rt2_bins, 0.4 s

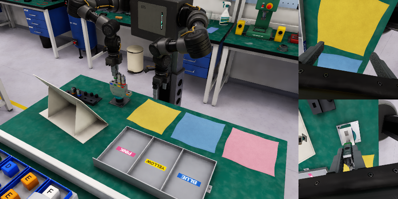R 397 -76 214, 1 0 -100, -98 -18 -1, 21. L 351 237 182, 0 0 -100, -98 -18 0, 110. Base. Camera 1250 853 924, -64 -49 -59, -62 79 1

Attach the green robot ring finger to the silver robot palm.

0 128 130 124 128 128 130 255 128 128 128 128 128 128 0 128 128 128
